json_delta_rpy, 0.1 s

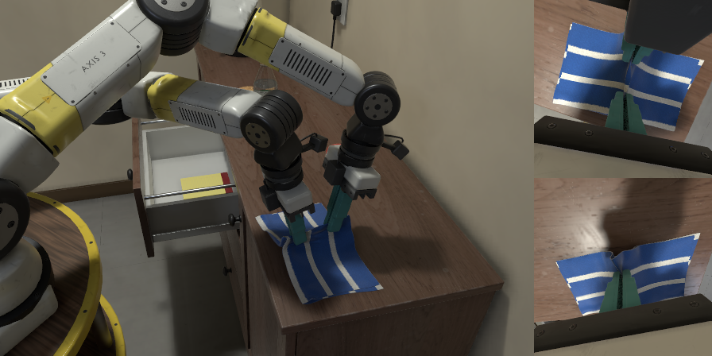R 555 -453 274, -17 13 -98, -58 -81 0, 3. L 493 -411 272, 17 -13 -98, -59 -81 0, 3. Camera -87 -698 884, 68 42 -60, 52 -85 0

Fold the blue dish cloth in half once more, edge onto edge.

{"right": {"position": {"x": 0.3, "y": 0.2, "z": 1.5}, "grip": 0.05}, "left": {"position": {"x": 0.1, "y": -0.1, "z": 1.3}, "grip": 0.00}}
